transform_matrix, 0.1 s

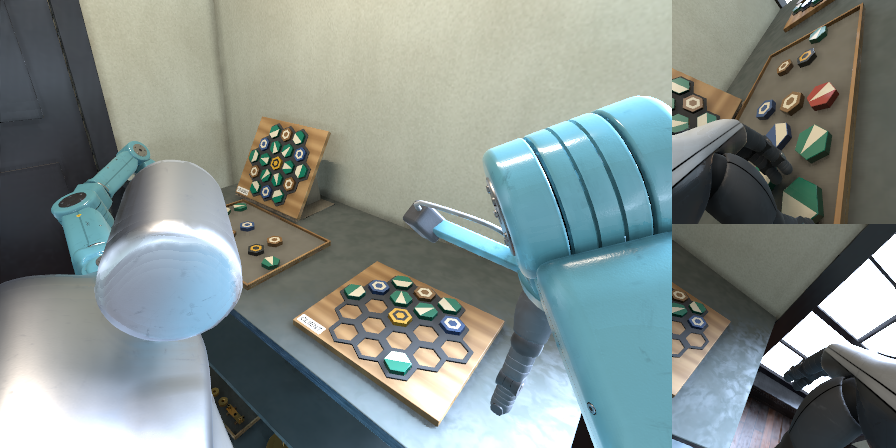R 482 -297 296, 0 0 -100, 100 0 0, 96, tips 15 -12 123, 21 106 124, 4 106 125. L 367 712 39, 0 0 -100, -87 49 0, 48, tips 15 -16 125, 21 -78 126, 4 -79 125. Base. Camera 199 -374 550, 51 73 -46, 83 -56 3
right matrix: 0.000 1.000 0.000 0.482 1.000 0.000 -0.001 -0.297 -0.001 0.000 -1.000 0.296; gripper: 0.096; thumb: 0.015 -0.012 0.123; index: 0.021 0.106 0.124; middle: 0.004 0.106 0.125
left matrix: -0.488 -0.873 -0.004 0.367 -0.873 0.488 0.001 0.712 0.001 0.004 -1.000 0.039; gripper: 0.048; thumb: 0.015 -0.016 0.125; index: 0.021 -0.078 0.126; middle: 0.004 -0.079 0.125
base: 0.000 0.000 0.000

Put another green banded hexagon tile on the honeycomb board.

left matrix: -0.488 -0.873 -0.004 0.367 -0.873 0.488 0.001 0.712 0.001 0.004 -1.000 0.035; gripper: 0.049; index: 0.021 -0.079 0.126
